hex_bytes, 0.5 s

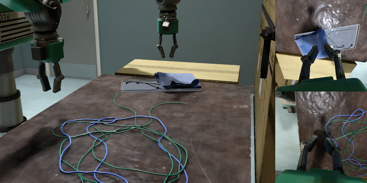R -252 276 855, 0 100 0, 92 0 -40, 22. L 108 255 1176, 0 100 0, -100 0 -6, 19. Base. Camera 396, -1 32 95, 100 2 0

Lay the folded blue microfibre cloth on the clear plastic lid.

done
